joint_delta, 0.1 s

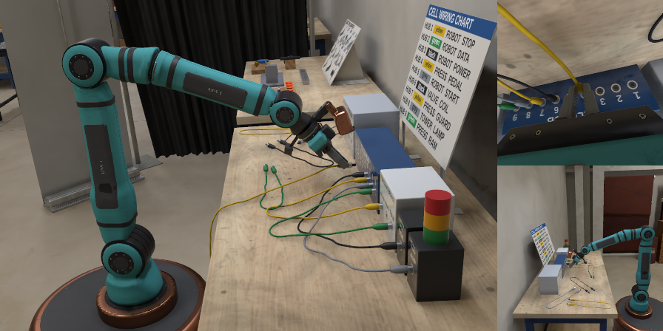R joints 0 -5 116 6 27 -9, 732 13 61, 67 5 -74, -8 100 0, 14. Base. Camera 674 -1350 608, -14 92 -37, 99 12 -8

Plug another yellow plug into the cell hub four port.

R498508495501496501487 B500500500
